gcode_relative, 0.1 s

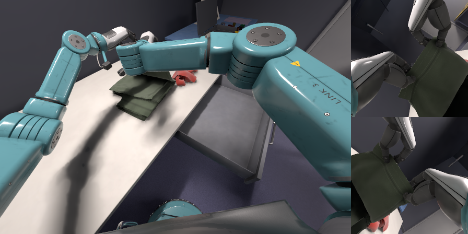R 702 -5 1035, 58 -39 -71, 78 1 63, 0, tips 17 43 122, 22 58 125, 4 56 124. L 770 94 1035, 58 -40 -71, -41 61 -68, 1, tips 17 -42 122, 22 -59 126, 4 -58 124. Base. Head -8 52. Camera 182 -10 1261, 61 -8 -79, -14 -99 0

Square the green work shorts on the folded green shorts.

T2 G91 G1 X0.0 Y0.0 Z0.0 A0.0 B0.0 C0.0 S0.0
